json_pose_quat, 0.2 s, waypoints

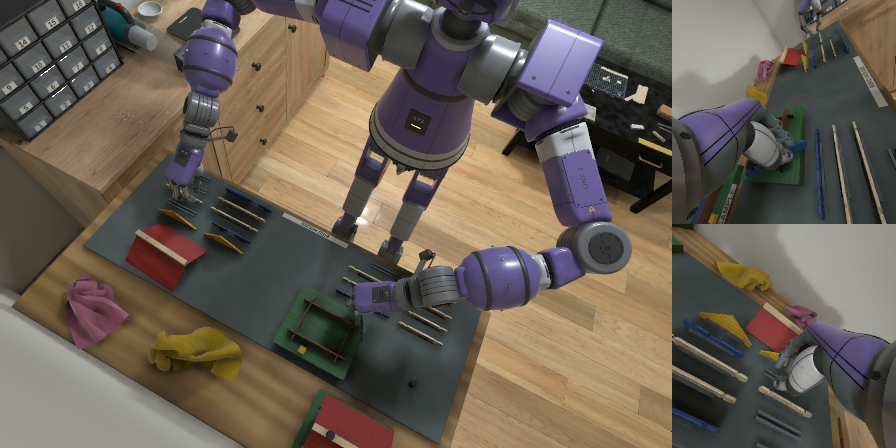R 384 -439 77, 8 0 -100, 100 0 8, 12, tips 15 33 125, 24 60 126, 6 61 125, -10 40 66. L 441 75 92, 3 -5 -100, -44 90 -6, 0, tips 15 -39 124, 23 -53 126, 7 -53 125, -10 -43 56. Base. Camera 739 54 970, -46 -13 -88, -45 89 11
{"right": {"position": [0.384, -0.439, 0.077], "rotation": [0.028, 0.705, 0.708, 0.027], "gripper": 0.012, "thumb": [0.015, 0.033, 0.125], "index": [0.024, 0.060, 0.126], "middle": [0.006, 0.061, 0.125], "ring": [-0.010, 0.040, 0.066]}, "left": {"position": [0.441, 0.075, 0.092], "rotation": [0.008, -0.226, 0.974, -0.029], "gripper": 0.000, "thumb": [0.015, -0.039, 0.124], "index": [0.023, -0.053, 0.126], "middle": [0.007, -0.053, 0.125], "ring": [-0.010, -0.043, 0.056]}, "base": [0.000, 0.000, 0.000]}

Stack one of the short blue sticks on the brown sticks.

{"right": {"position": [0.378, -0.469, 0.062], "rotation": [0.027, 0.705, 0.708, 0.027], "gripper": 0.013, "ring": [-0.010, 0.041, 0.066]}, "left": {"position": [0.472, 0.075, 0.097], "rotation": [0.004, -0.110, 0.994, -0.030], "thumb": [0.016, -0.050, 0.119], "index": [0.022, -0.047, 0.123], "middle": [0.006, -0.049, 0.123], "ring": [-0.010, -0.042, 0.057]}}
